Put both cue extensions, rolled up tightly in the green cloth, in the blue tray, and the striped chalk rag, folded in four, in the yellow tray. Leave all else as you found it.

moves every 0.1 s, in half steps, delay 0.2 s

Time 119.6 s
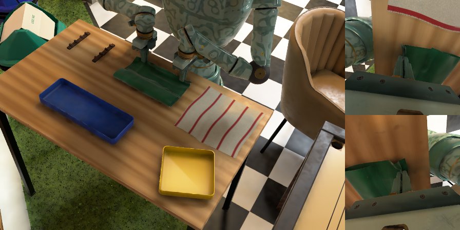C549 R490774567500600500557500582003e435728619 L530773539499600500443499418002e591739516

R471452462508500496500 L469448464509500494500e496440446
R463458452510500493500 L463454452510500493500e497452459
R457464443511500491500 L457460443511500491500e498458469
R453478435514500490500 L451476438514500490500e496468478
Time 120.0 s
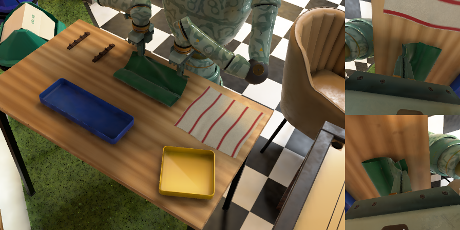C549 R485762560503600504557495582003e431719611 L525761532503600504443505418002e584726504

R451490431514500490500 L447488433514500490500e492478487
R451510434514500490500 L449510434514500490500e490494497
R455526436512500489500 L452526437514500490500e490498500
R458542441512500489500 L457544443514500490500e489502505
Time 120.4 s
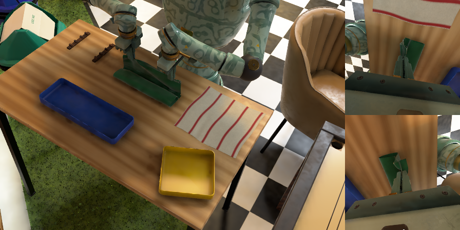C549 R476759546510598516556481581003e432715602 L515758518510598515443518420002e575720502

R461554448514500490500 L461552448514498490500
R470556459510500493500 L468554458510498493500
R476550468506500495500 L475552470506500495500
R483548478504500498500 L481550479504500498500
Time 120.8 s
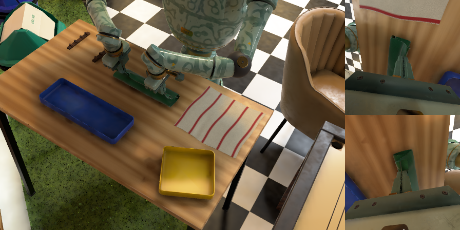C549 R468768536518595526554468578003e439717593 L508767508517595526446531422002e565720505

R487546484503500500500 L484546484502500497500
R491536489 L489536488
R492522494500500500516 L493524493500500500516
R495512497
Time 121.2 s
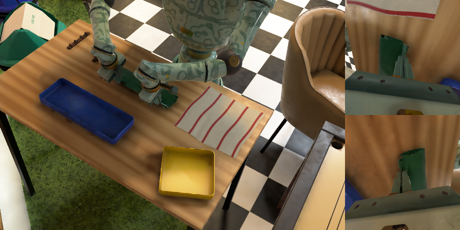C549 R466776533520594528554465577003e445720590 L506775504520594529446535423002e560722509

hold
hold
hold
hold
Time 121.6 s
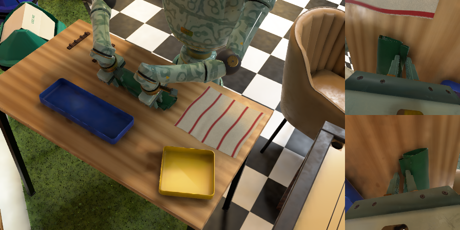C549 R466777532520594528554466577019e445720589 L506776504519594529446534423018e560723510

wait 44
R495506497499500502510 L493506495497500500510
R488508486492500504500 L486508485492500504500
R481508475485500511504 L477508474485500511503
R475506465477502515500e505510503 L470506466476500517500
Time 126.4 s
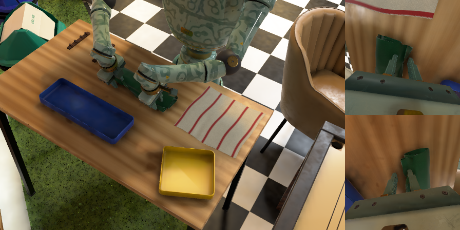C549 R465777532518595526554468578029e445720590 L505776503518595526446532422028e560723510

R475496463473502518514e500510507 L472496463475500519503
R489466470478500514500e494494498 L485470470482500512500e546508483
R511440481489500509529 L501444478492502504503
R536438491494500505500 L522436483498512503500
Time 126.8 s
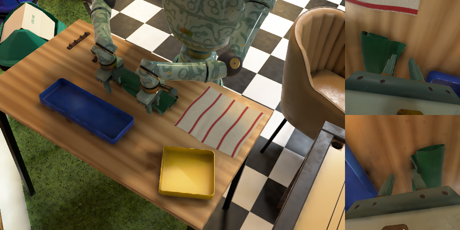C549 R462774525507599510557488581047e444721592 L501774497508599511443513419035e562725510

R557448496495500504523 L540444484498526503500
R572462499496500502500 L555458485497540505500
R578476504496500502500 L564472486495548507504
R579490509496500502500 L568486487495550507500
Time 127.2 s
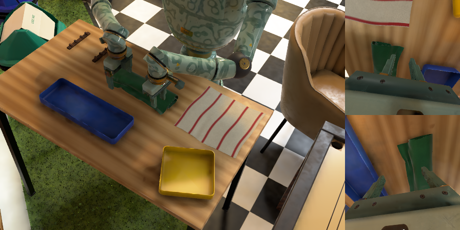C549 R473762524503600505558494582098e442717589 L509761494505600506430508429038e572720503

R576500514496500502500 L565500487497548505500e607506490
R565512519496498502500 L553520491497544505500e597516505
R551520521496500502500 L539532493497538505500e581528518
R528518515498500499500 L520526497499524502500
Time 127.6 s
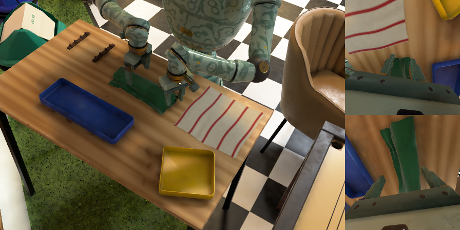C549 R490761527500600501557499582098e445717587 L524761491501600501408501461042e587722501

R509508504 L504512498500508500503
hold
hold
hold
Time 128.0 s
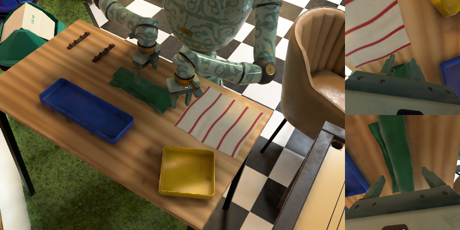C549 R493762529500600501557499582098e446719587 L526763491500600500406500467045e591725503

R496504499
hold
hold
hold
hold
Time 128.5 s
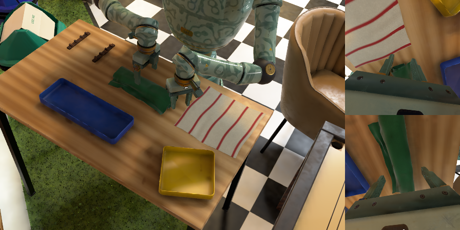C549 R493762529500600501557499582098e446719587 L526763491500600500406500467045e591725503

hold
L496504499
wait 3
R498526499500502500500
R498548499500504500500
R498558499500504500500e534532497
R497558498498504499500e536532498
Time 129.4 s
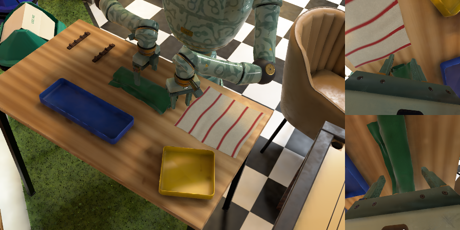C549 R493767529500600501559499581098e448721588 L526763491500600500406500467045e591725503

R498554499e531526498
R498550499e531520495
R497540498
R496530499
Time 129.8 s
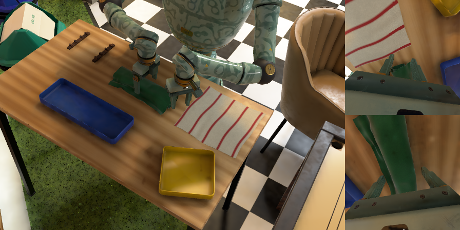C549 R493778529500600500560499580098e452728591 L526763491500600500406500467045e591725503

R497516500
hold
hold
R497504498500500500495
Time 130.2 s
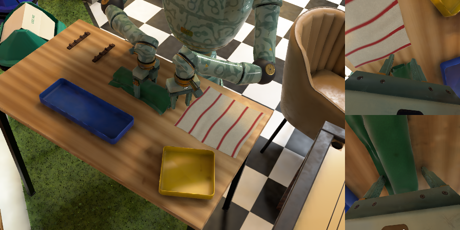C549 R493781529500600500560500580098e453729592 L526763491500600500406500467045e591725503

hold
R498504499500500500495
R497504500
R497504500500500500495
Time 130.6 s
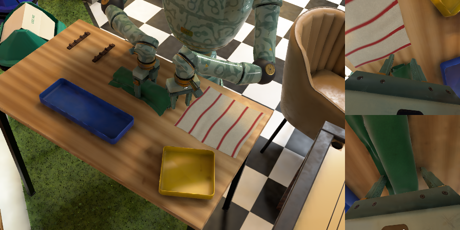C549 R493781529500600500560500580088e453729592 L526763491500600500406500467045e591725503

hold
R498504499501500498495
hold
R496504499500500500495
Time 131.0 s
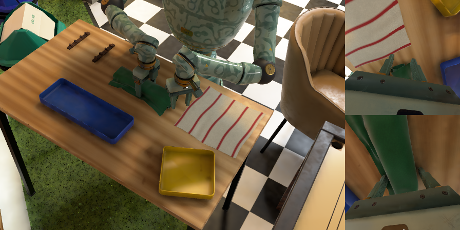C549 R493781529500600500560500580078e453729592 L526763491500600500406500467045e591725503

hold
R497504500500500500495
R498504499
R498504499500500500495
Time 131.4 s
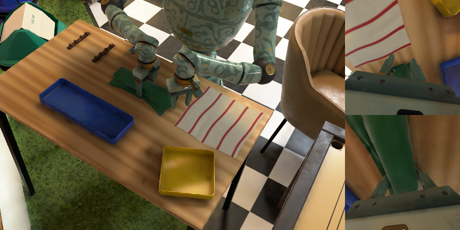C549 R493781529500600500560500580068e453729592 L526763491500600500406500467045e591725503

hold
R497506500501500498495
hold
R496504499500500500495
